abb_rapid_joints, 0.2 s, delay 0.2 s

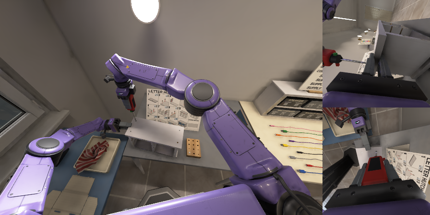R joints 107 -10 76 46 78 110 -54, 560 83 340, 0 0 -100, 95 -31 0, 46. L joints 76 28 50 48 61 -109 -7, 531 119 164, -24 -97 0, 0 0 -100, 16. Torso joints 845. Base. Head -10 48. Camera 127 -14 759, 66 -12 -74, -17 -98 0
T_ROB_R: MoveAbsJ [107.0,-9.6,76.1,46.1,78.2,109.7,-54.0], vmax, fine, tool0;
T_ROB_R: g_MoveTo 46.1;
T_ROB_L: MoveAbsJ [76.1,27.7,50.1,47.7,61.0,-108.6,-7.0], vmax, fine, tool0;
T_ROB_L: g_MoveTo 15.6;
Set_torso [844.9];
Set_base [0.0,0.0,0.0];
Set_head [-10.1,48.1];

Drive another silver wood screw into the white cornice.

T_ROB_R: MoveAbsJ [106.6,-9.7,76.1,45.9,78.1,109.4,-53.9], vmax, fine, tool0;
T_ROB_R: g_MoveTo 36.0;
T_ROB_L: MoveAbsJ [75.5,27.3,50.3,46.8,61.2,-109.3,-6.6], vmax, fine, tool0;
T_ROB_L: g_MoveTo 0.0;
